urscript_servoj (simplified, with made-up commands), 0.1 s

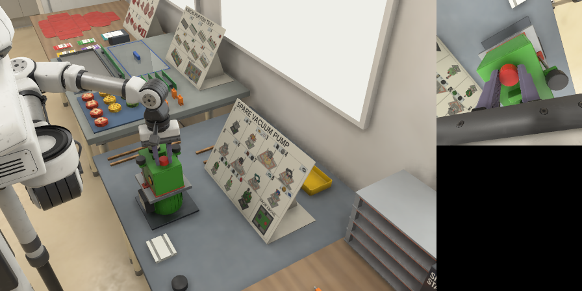R joints -95 106 84 136 74 83 -116, 538 138 233, 0 0 -100, -97 25 0, 27. Torso joints 690. Base. Camera 279 -741 953, 36 71 -60, 88 -47 -3
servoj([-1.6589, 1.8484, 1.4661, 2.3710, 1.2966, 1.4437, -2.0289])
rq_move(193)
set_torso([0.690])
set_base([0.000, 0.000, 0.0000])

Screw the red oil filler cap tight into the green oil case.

servoj([-1.6529, 1.7993, 1.4484, 2.3694, 1.3141, 1.4868, -1.6124])
rq_move(255)
